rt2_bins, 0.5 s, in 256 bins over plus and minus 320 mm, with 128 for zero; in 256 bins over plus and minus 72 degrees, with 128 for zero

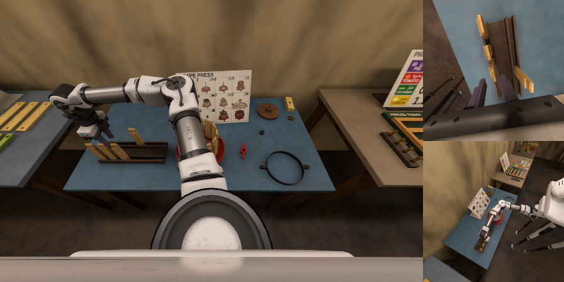R 618 447 947, 0 0 -100, 100 1 0, 32. Base. Head 0 54. Camera 243 0 1465, 58 0 -81, 0 -100 0

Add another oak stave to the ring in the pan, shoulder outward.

0 128 128 118 127 127 127 181 128 128 128 128 128
